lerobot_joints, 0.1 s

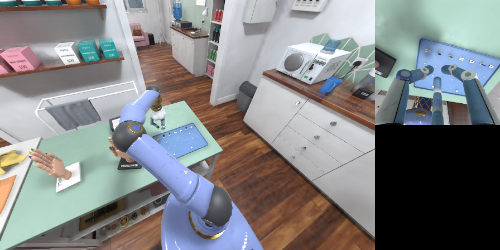R joints -42 59 -71 82 55 78 75, 593 33 134, 0 -1 -100, -26 -96 0, 20, tips 0 -18 147, 15 9 147, -16 9 147. Torso joints 526. Base. Camera 13 117 731, 62 -30 -72, -43 -90 0
{"j1.pos": -42.1, "j2.pos": 58.7, "j3.pos": -70.8, "j4.pos": 81.8, "j5.pos": 55.3, "j6.pos": 78.1, "j7.pos": 74.7, "grip.pos": 14, "thumb_x.pos": 0.0, "thumb_y.pos": -18.1, "thumb_z.pos": 146.5, "index_x.pos": 15.5, "index_y.pos": 9.1, "index_z.pos": 146.7, "middle_x.pos": -15.6, "middle_y.pos": 8.9, "middle_z.pos": 147.0, "t1.pos": 525.9, "forward.pos": 0.0, "left.pos": 0.0, "turn_left.pos": 0.0}

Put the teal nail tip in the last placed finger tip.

{"j1.pos": -37.3, "j2.pos": 62.6, "j3.pos": -69.4, "j4.pos": 81.1, "j5.pos": 58.5, "j6.pos": 76.1, "j7.pos": 82.2, "grip.pos": 14, "thumb_x.pos": 0.0, "thumb_y.pos": -18.3, "thumb_z.pos": 146.6, "index_x.pos": 15.8, "index_y.pos": 9.3, "index_z.pos": 146.9, "middle_x.pos": -15.9, "middle_y.pos": 9.0, "middle_z.pos": 147.1, "t1.pos": 526.0, "forward.pos": 0.1, "left.pos": 0.0, "turn_left.pos": 0.0}
